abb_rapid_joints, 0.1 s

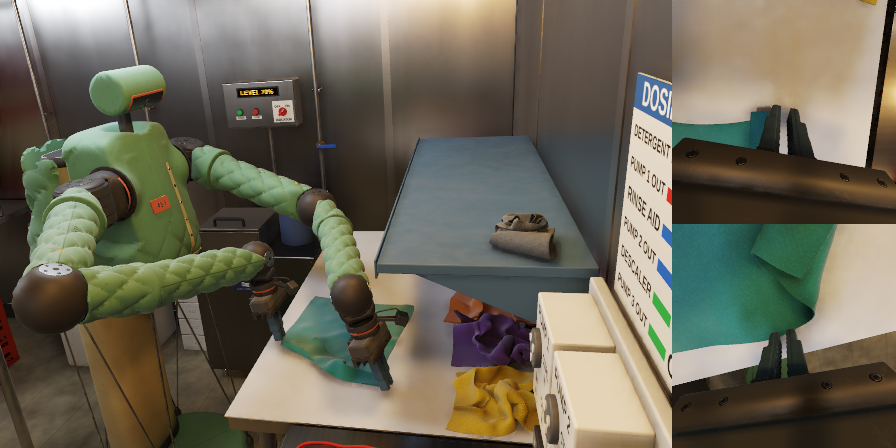R joints 92 59 -110 135 -113 74 -101, 572 -235 921, 17 0 -98, 1 -100 0, 8. L joints 78 -13 -87 55 61 -79 62, 875 -378 920, 31 -4 -95, -14 -99 0, 10. Torso joints 709. Base. Camera 1104 -1336 1646, -29 89 -34, 96 28 -8
T_ROB_R: MoveAbsJ [92.4,59.4,-110.3,134.6,-112.9,74.4,-101.3], vmax, fine, tool0;
T_ROB_R: g_MoveTo 8.4;
T_ROB_L: MoveAbsJ [78.1,-13.0,-86.9,55.1,60.7,-78.6,61.7], vmax, fine, tool0;
T_ROB_L: g_MoveTo 9.9;
Set_torso [709.4];
Set_base [0.0,0.0,0.0];

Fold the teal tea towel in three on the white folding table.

T_ROB_R: MoveAbsJ [93.3,59.6,-109.5,135.1,-111.5,75.3,-101.5], vmax, fine, tool0;
T_ROB_R: g_MoveTo 15.0;
T_ROB_L: MoveAbsJ [78.5,-11.1,-86.6,59.0,59.7,-79.0,63.7], vmax, fine, tool0;
T_ROB_L: g_MoveTo 19.9;
Set_base [-0.1,0.0,0.0];
